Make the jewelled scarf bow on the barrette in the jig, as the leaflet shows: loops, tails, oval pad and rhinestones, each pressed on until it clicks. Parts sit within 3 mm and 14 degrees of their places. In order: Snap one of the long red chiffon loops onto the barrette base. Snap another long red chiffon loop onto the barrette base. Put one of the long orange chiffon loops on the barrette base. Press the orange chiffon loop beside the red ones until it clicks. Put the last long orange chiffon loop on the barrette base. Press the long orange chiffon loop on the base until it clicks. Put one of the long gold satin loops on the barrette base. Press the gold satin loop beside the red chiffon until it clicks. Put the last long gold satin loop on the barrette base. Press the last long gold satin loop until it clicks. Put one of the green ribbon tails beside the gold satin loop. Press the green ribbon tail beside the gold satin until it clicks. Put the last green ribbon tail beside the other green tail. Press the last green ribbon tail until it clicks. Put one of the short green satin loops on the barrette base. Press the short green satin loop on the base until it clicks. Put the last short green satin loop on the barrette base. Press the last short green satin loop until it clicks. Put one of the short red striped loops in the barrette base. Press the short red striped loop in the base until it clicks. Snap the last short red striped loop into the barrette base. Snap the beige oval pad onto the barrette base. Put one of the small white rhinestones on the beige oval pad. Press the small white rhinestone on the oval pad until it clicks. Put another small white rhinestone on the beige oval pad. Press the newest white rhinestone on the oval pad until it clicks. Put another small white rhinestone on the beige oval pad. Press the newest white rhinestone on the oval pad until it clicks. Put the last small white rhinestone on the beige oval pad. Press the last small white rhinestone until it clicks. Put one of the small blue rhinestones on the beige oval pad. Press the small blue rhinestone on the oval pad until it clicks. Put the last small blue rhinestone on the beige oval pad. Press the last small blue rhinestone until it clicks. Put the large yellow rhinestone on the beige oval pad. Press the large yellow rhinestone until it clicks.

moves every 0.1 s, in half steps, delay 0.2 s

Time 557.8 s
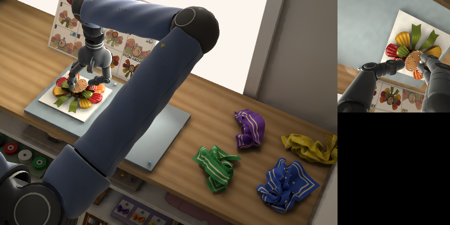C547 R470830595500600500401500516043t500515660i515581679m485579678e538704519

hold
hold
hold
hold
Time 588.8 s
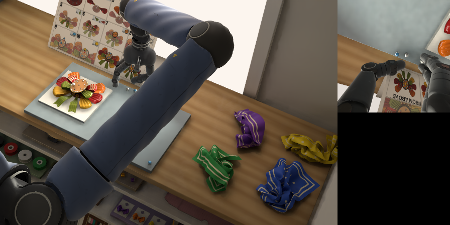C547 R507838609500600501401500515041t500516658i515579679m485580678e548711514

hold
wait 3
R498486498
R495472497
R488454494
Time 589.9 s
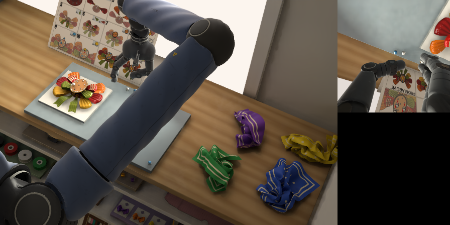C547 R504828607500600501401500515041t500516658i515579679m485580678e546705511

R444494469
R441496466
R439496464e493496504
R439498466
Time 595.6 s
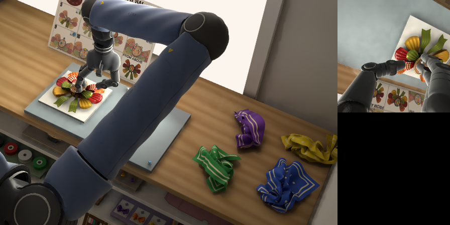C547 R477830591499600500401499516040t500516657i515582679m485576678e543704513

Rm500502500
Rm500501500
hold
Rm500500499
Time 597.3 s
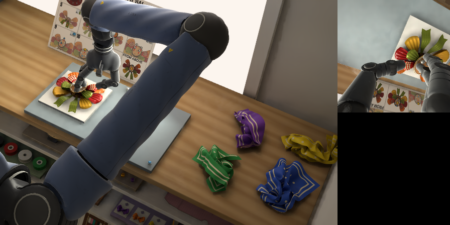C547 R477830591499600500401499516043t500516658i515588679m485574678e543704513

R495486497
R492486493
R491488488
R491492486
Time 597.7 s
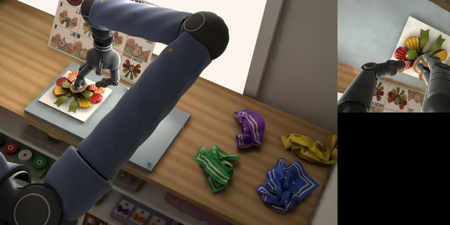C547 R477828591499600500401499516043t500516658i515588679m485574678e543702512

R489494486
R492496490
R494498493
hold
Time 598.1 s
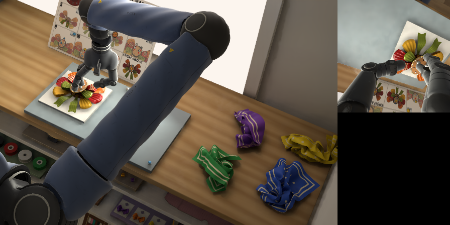C547 R475827588499600501401499516043t500516658i515588678m485574678e544702512

hold
hold
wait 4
R498502500
R498504500
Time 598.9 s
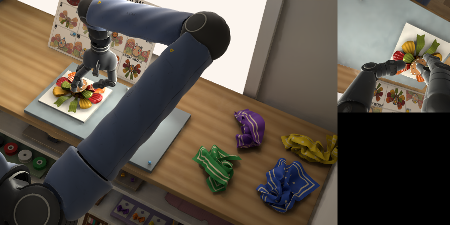C547 R475827588499600500401499516043t500516658i515588679m485574678e544702512

hold
R496500499
R498502498
R498504498m500500499
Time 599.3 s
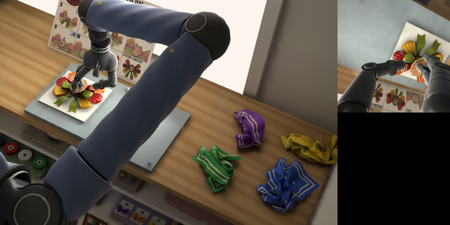C547 R475828588499600500401499516043t500516658i515588679m485574678e544703512

Rm500500499
R498504498
R498504498
R498504498m500498502
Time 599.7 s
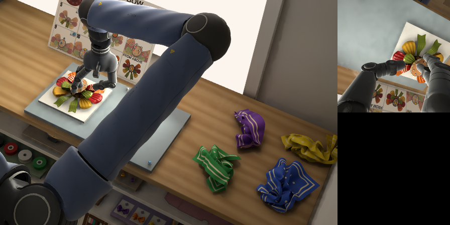C547 R475829588499600501401499516044t500516658i515588678m485576677e545703512

Rm500497503
R496504501m500495504
R496506501m500494504
R498508498m500493503
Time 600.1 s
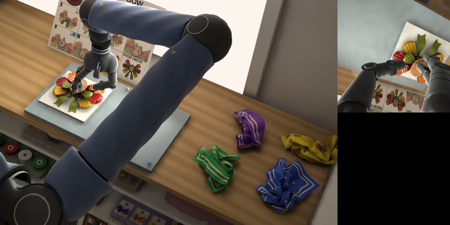C547 R475829588498600501401498516043t500516658i515588679m485575679e545704512

Rm500494501
Rm500497499
Rm500501498
Rm500502497
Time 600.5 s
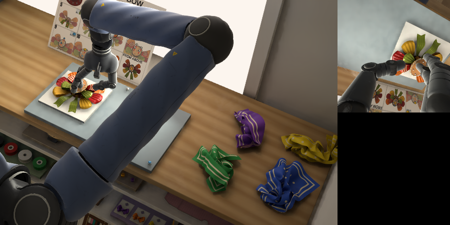C547 R475829588497600501401496515043t500516658i515588678m485575679e546704511

Rm500500498
Rm500498499
Rm500496502
Rm500494504
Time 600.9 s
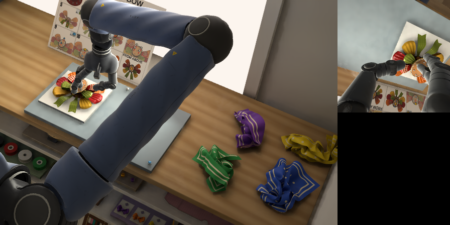C547 R475830588497600501401497516044t500516658i515588679m485577676e546704512

Rm500493505
hold
R498502498m500493504
R498492500m500492503
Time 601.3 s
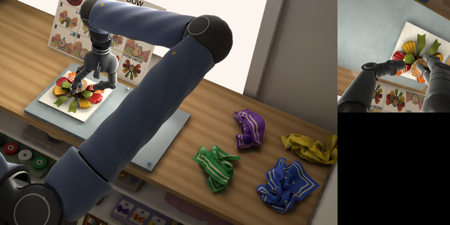C547 R475829588497600501401497516043t500516658i515588678m485575678e546704511

R502478502
R525470511m500494500e490478492
R551470519499500496500m500500498
R567484526m500505497
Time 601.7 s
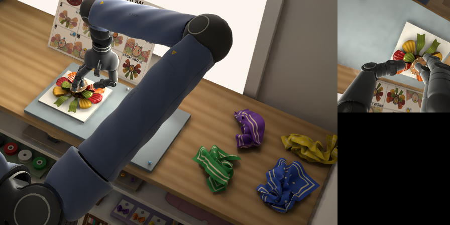C547 R477825589498600501401498515040t500516658i515588679m485568681e545701510

R574498531m500506498
R577502532
R575500532e513506493
R572502529
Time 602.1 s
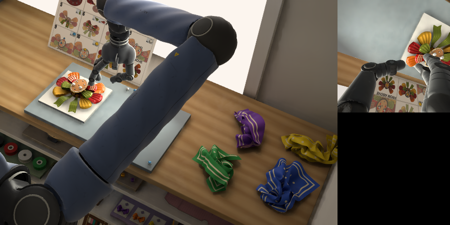C547 R494824595499600500401499515042t500516658i515588679m485573678e549702507

R574506527m500501500
R571518525
R562530523
R540542516e509528512
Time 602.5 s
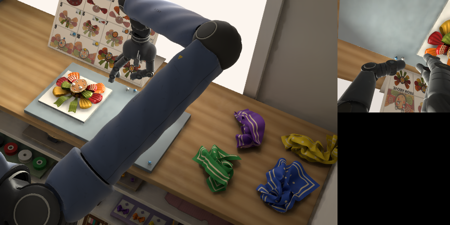C547 R510826601499600500401499515043t500516658i515588679m485574678e552705506

R520546508
R509536502
R504522499
R502508500
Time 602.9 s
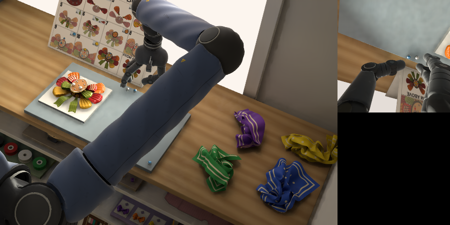C547 R516836604499600500401499515043t500516658i515588679m485574678e553710508

hold
R498498498
hold
hold
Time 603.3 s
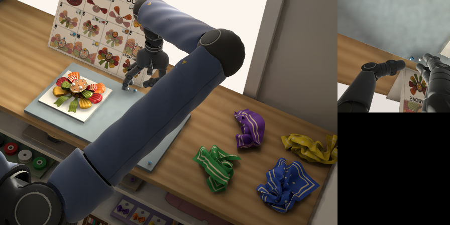C547 R517837604499600500401499515043t500516658i515588679m485574678e554711508

hold
Ri500505499m500498500
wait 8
R498498498
R500500498
R502502498
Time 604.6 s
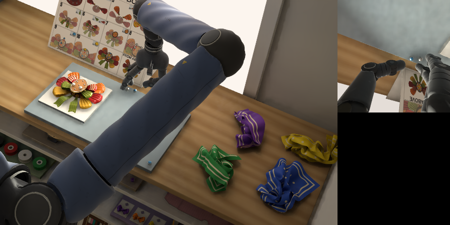C547 R517837604499600500401499515045t500516658i515593677m485573678e554711508

R502504498
R500506498
R498508498
R498506498
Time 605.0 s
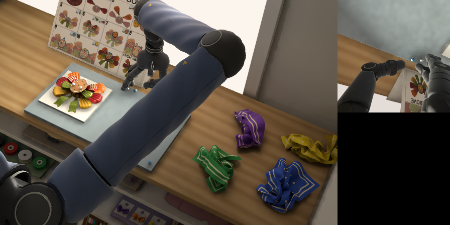C547 R518839603499600500401499515045t500516658i515593677m485573678e555712508

R498504498
R498504500
hold
hold
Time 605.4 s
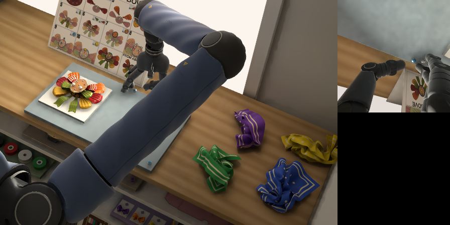C547 R518841603499600500401499515045t500516658i515593677m485573678e555713508

R498498498
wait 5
Ri500497500m500507500
hold
Ri500497500m500507499
Ri500498501m500502500
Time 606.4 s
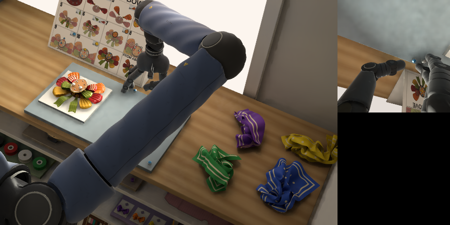C547 R518841603499600500401499516045t500516658i515591678m485576678e555713508

hold
Ri500499500m500499500
Ri500499500
hold
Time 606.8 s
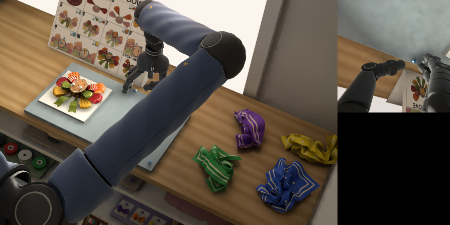C547 R518841603499600500401499515046t500516658i515589678m485580678e555713508

Rm500499500
hold
hold
hold
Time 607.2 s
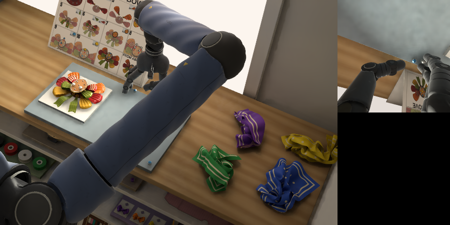C547 R518841603499600500401499515045t500516658i515589678m485578678e555713508

Ri500498499
hold
Ri500498499
Ri500496500
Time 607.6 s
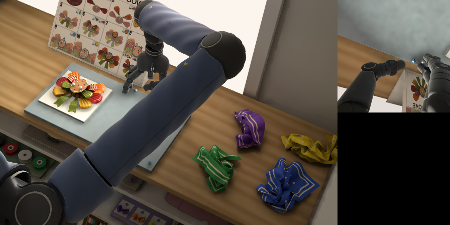C547 R518841603499600500401499515044t500516658i515587678m485578678e555713508

Ri500495500m500501500
Ri500494500
Ri500493501
Ri500491501
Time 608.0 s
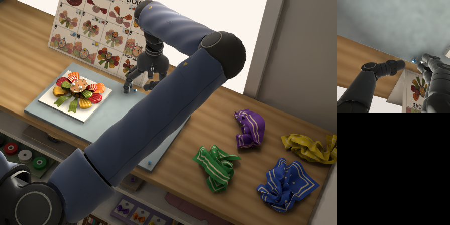C547 R518841603499600500401499515042t500516658i515582678m485578678e555713508

Ri500491501
Ri500493501m500499500
Ri500499501m500499501
hold
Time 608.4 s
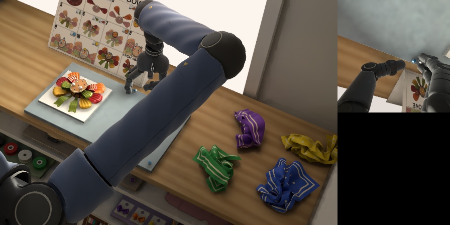C547 R518841603499600500401499515038t500516657i515574678m485579678e555713508

Ri500508499m500499500
Ri500511498
Rt500500499i500513497m500499499
Ri500512497m500500499
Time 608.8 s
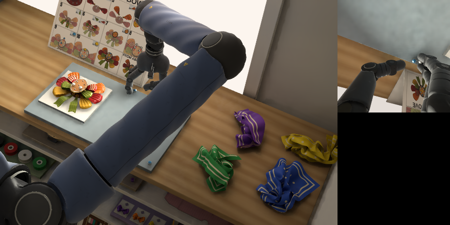C547 R518841603499600500401499515038t500516657i515576679m485578679e555713508

R498494498i500505499m500501499
Ri500497500
R498492498t500500501i500492502m500501500
R498490498i500492502
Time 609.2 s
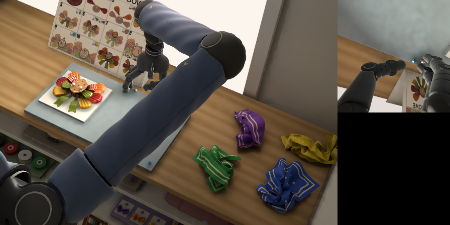C547 R518841603499600500401499515044t500516656i515588676m485577678e555713508

R496488501
R496488501i500497501
R498488500e494494501
R498490498
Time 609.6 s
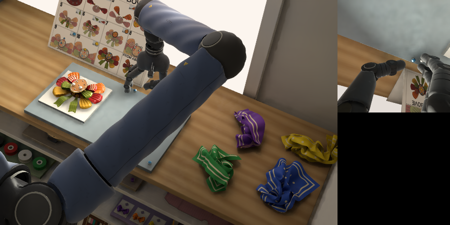C547 R518839603499600500401499515041t500516657i515580678m485578678e555712508

R498492498
R498494498
hold
hold
